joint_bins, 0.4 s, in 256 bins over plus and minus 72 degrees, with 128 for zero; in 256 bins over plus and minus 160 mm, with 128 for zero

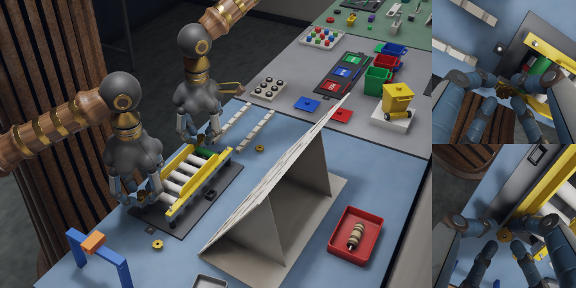R joints 101 29 -138 135 21 -110 56, 352 -146 81, 0 1 -100, 99 -14 0, 36, tips 0 -28 179, 26 0 177, 1 28 179, -28 0 179. L joints 28 86 -140 133 48 -60 -76, 350 111 81, 0 0 -100, 97 -25 0, 37, tips 0 28 179, 28 0 179, 0 -29 179, -28 1 179. Torso joints 483. Base. Camera 917 -655 827, -43 64 -63, 84 54 -3

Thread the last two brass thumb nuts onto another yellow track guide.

112 133 140 132 138 125 129 48 128 128 128 126 127 128 128 128 128 128 128 128 132 130 132 132 132 125 135 48 128 128 128 128 128 128 128 128 128 128 128 128 129 128 128 128
